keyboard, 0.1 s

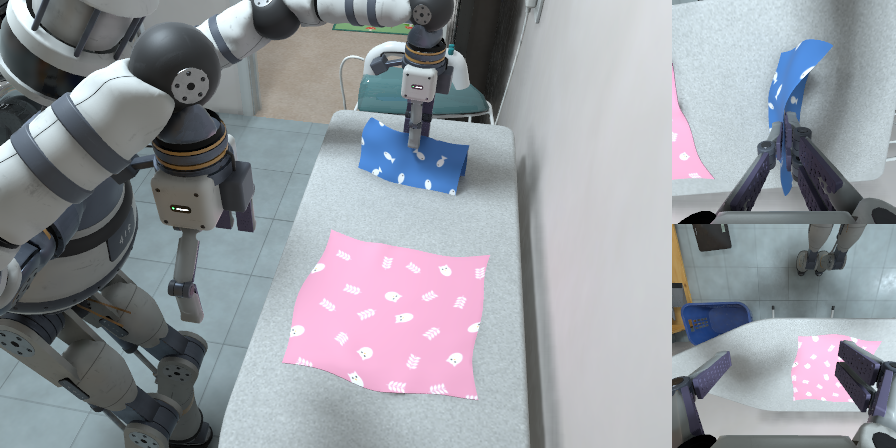R -125 456 424, 0 100 0, 19 0 98, 120. L 138 592 864, -1 100 -1, 30 1 95, 2. Camera 1558, 0 68 73, 100 0 0

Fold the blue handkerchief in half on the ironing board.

L> a6 f5 s18 i1 l1 x2
